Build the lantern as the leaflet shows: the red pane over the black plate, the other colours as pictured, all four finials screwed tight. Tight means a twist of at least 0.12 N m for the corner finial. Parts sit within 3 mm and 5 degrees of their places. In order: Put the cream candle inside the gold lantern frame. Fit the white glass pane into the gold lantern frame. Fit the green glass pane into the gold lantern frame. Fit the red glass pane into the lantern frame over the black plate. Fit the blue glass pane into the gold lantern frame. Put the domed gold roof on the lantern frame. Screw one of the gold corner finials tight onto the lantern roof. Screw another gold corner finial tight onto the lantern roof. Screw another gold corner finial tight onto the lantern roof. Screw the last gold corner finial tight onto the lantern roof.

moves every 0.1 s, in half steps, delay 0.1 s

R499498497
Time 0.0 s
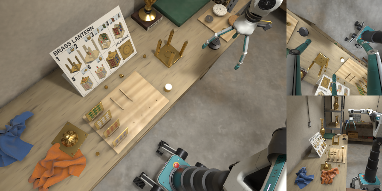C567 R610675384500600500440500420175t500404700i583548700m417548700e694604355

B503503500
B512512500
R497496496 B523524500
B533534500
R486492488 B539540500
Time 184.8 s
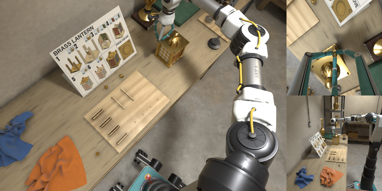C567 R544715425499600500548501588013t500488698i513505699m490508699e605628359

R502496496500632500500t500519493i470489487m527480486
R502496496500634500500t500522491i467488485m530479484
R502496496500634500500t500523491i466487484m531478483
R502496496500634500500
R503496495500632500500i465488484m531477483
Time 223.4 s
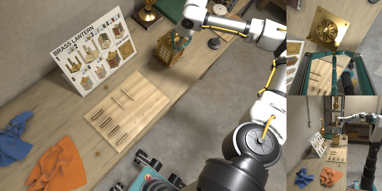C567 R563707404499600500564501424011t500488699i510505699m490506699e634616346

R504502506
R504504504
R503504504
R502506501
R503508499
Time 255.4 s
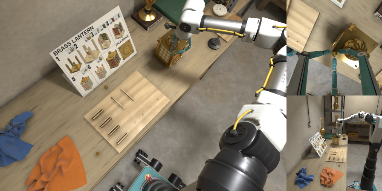C567 R563715406500600500567500574034t500479699i526512700m482511699e631614348

R512492495500500500500t500509497i478490495m512492496
R514486494t500515494i472487490m520488492
R512482495t500518493i475487489m522487490
R507472495t500511496i482491492m513493494
R505458494t500502500i494498498m500499500
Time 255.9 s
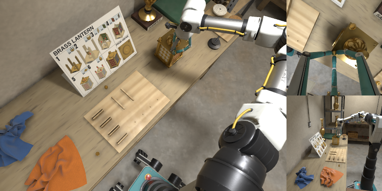C567 R565713406500600500567500574007t500486696i510507697m496502695e632611347

R498456495t500491503i510504502m485509505
R490460497t500486504i515506504m481512506
R491470500t500491502m488508503
hold
hold
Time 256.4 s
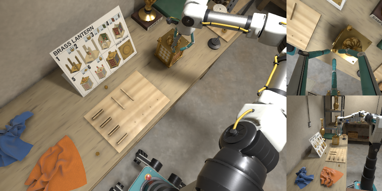C567 R564706406500600500567500574034t500476699i520512700m479512699e632610346

Rt500502500i499499500m501499500
Rt500504499i494497499m505497499
Rt500501500i499499500m501499500
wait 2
R499516497i501501500
R496536498
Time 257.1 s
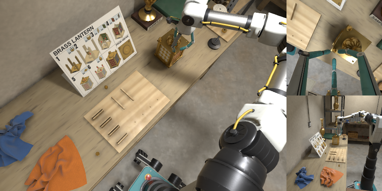C567 R564706406500600500567500574031t500478699i519510700m481511699e632610346

R496548498
R497544496
R499528497
R502512496500500500500
hold
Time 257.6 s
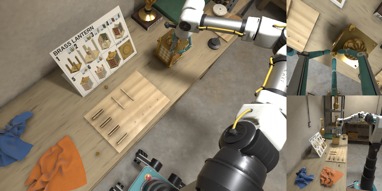C567 R564714406500600500567500574031t500478699i519511699m481511699e631614348

hold
hold
Rt500505500i496497500m504498500
hold
Rt500505500i496498500m504498500
Rt500505500i496498500m504498500
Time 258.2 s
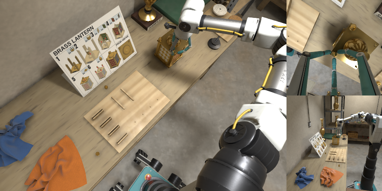C567 R564715406500600500567500574023t500482699i515509699m484509699e631614348

Rt500505500i496498500m504498500
Rt500501500i496497500m504498500
Rt500499500i500500499m504498500
R499498497t500505498i494496497m505497498
Rt500516495i482489493m516491493
Rt500521493i476486490m522487490
